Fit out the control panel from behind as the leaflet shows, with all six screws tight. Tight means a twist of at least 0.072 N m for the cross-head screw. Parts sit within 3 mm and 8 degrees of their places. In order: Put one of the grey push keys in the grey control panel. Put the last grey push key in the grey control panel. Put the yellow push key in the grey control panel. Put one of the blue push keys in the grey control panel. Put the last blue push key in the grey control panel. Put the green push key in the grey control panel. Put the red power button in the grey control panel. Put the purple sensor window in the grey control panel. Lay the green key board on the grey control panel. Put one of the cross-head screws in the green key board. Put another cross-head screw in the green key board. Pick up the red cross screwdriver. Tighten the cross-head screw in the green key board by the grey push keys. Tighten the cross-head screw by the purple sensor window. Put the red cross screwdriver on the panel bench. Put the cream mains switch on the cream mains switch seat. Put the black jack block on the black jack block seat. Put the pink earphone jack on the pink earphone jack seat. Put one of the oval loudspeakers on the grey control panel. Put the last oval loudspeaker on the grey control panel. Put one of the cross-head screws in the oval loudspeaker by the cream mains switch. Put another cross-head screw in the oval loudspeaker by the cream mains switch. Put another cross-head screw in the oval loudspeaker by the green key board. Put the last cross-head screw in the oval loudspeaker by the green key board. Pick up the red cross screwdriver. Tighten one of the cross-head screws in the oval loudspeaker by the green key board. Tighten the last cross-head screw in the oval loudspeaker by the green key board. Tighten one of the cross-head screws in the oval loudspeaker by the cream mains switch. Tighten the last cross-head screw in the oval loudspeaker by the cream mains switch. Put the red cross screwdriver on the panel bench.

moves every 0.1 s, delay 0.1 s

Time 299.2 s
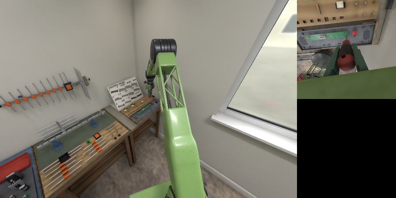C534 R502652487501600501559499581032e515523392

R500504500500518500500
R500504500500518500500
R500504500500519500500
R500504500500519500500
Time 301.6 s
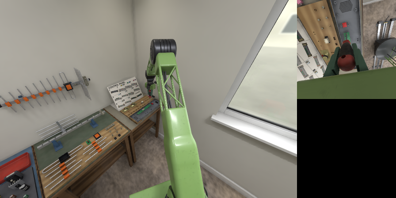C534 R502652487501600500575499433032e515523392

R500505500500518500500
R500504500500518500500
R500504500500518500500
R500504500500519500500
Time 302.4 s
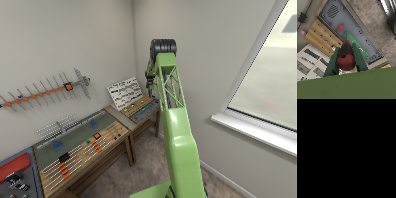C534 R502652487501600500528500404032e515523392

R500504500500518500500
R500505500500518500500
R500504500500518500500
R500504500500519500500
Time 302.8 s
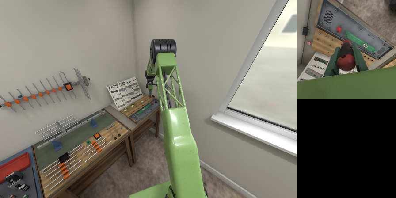C534 R502652487501600500501500400032e515523392

R500504500500519500500
R500505500500518500500
R500505500500518500500
R500504500500518500500
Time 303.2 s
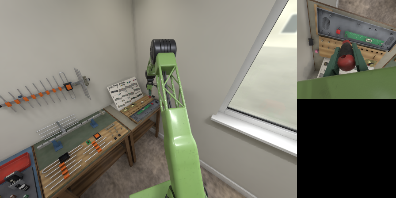C534 R502652487501600500476500403032e515523392

R500504500500518500500
R500504500500518500500
R500505500500518500500
R500505500500519500500
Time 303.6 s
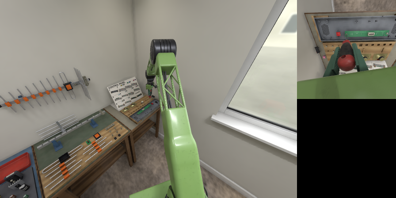C534 R502652487501600500448501415032e515523392

R500504500500519500500
R500502500500515500500
R500500500500506500500
R500499500500498500500
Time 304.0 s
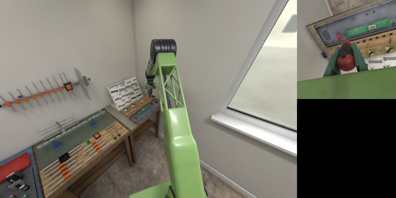C534 R502652487501600500432501427032e515523392

R500499500500495500500
R500499500500496500500
R500499500
R500498500
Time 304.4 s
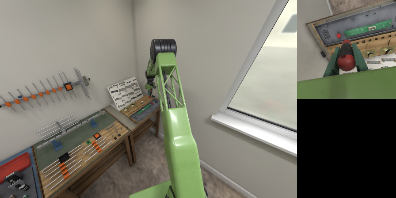C534 R502652487501600500436501423032e515523392

R500497500
hold
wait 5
R500499500
R500499500500494500500
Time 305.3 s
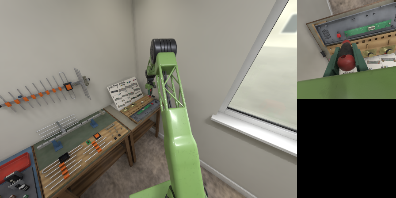C534 R502651487501600500436501423032e515523392

R500499500500478500500
R500500499500465500500
R500500499500460500500
R500500500500460500500
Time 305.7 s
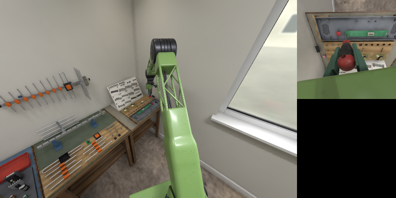C534 R502651486501600501469501405032e515523391

R501500501499460500500
R501500501499460500500
R500500500500460500500
R500499500500460500500
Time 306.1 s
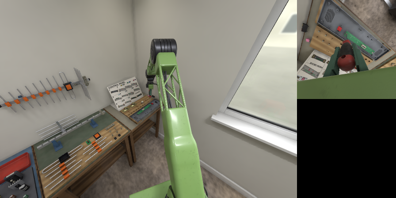C534 R502651487500600500523500403032e515523392

R500499499500460500500
R500500500500461500500
R500500500500461500500
R499500499500460499500
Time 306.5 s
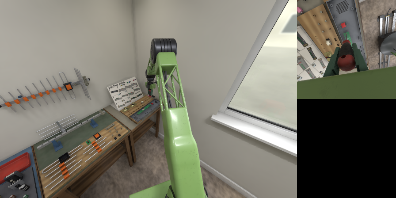C534 R502651487500600500580500440032e515523392

R499500499500460499500
R500499501499460500500
R501500501499460500500
R501500500500460500500
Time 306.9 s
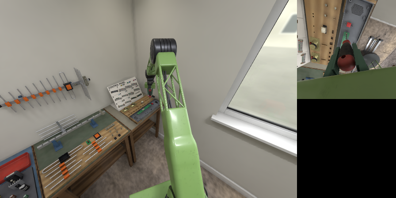C534 R502651487501600500600499497032e515523392

R500499500500460500500
R500500500500460500500
R500501500500461500500
R500500500500461500500
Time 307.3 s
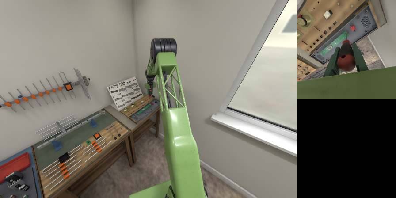C534 R502651487500600500583499556032e515523391

R499500500500461499500
R499499500500461499500
R500499501499461500500
R501500501499461500500
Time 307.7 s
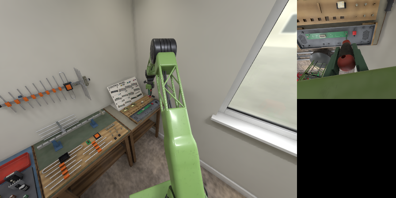C534 R501651487501600501536499593032e515523392

R500501499500461500500
R500500499500461500500
R500499500500461500500
R500500500500461500500
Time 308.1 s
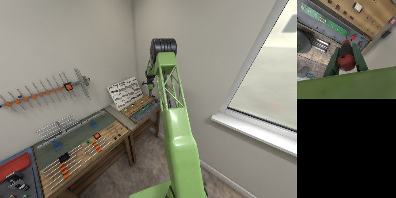C534 R502651487501600500477500597032e515523392

R500499500500461500500
R500500500500461500500
R500500499500466500500
R500499500500481500500
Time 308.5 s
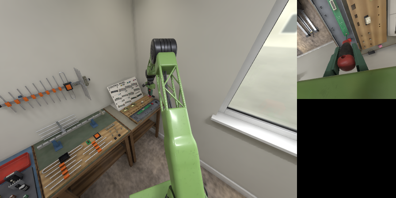C534 R502651486500600500426500567032e515523391

R500500500500494500500
hold
hold
R500499500
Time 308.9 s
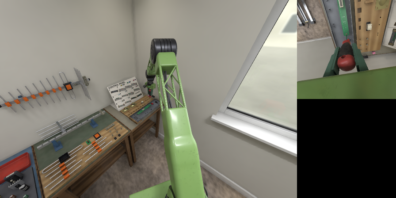C534 R502651486500600501419500559032e515523391

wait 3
R500501500
hold
R500502500
R500502500
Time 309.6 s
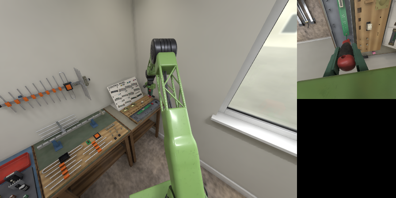C534 R502651486500600501419500559032e515523392

R500503500
R500502500
R500502500
hold
R500502500
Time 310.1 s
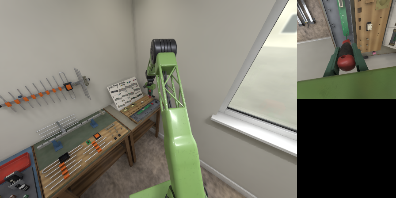C534 R502652487500600501419500559032e515523392

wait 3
R500503500
hold
R500504500
hold
R500504500500509500500
R500504500500520500500
R500504500500526500500
R500504500500528500500
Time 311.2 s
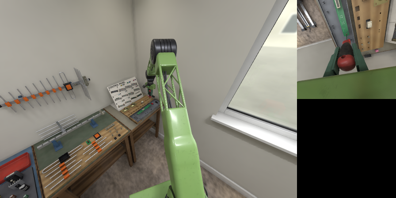C534 R502652487500600501433500574032e515523392

R500504500500529500500
R500504500500529500500
R500504500500528500500
R500504500500528500500
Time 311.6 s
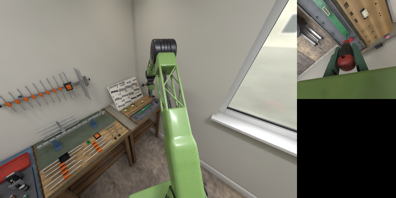C534 R502652487500600501470499595032e515523392

R500504500500528500500
R500504500500529500500
R500504500500529500500
R500504500500528500500
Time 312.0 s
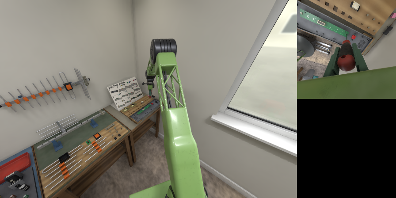C534 R502652487500600501508499600032e515523392

R500504500500528500500
R500504500500528500500
R500504500500528500500
R500504500500529500500
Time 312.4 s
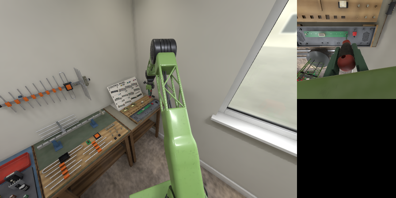C534 R502652487501600501553499585032e515523392

R500504500500529500500
R500504500500528500500
R500504500500528500500
R500504500500529500500
